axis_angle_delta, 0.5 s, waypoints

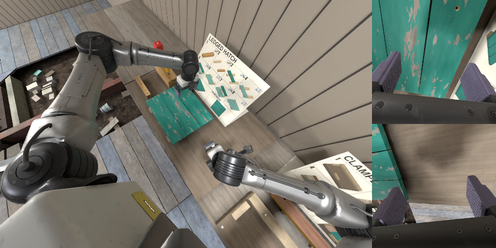R 337 -5 192, 25 19 -95, -24 -94 -25, 94. L 522 318 160, -8 7 -99, 96 -26 -9, 94. Base. Head 41 68. Camera 203 38 713, 28 25 -93, 66 -75 0

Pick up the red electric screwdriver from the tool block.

right position: 0.0 0.0 0.0
left position: -2.5 9.0 8.1; rotation: 0.09 -0.99 -0.05 13.5
base: 0.0 0.0 0.0
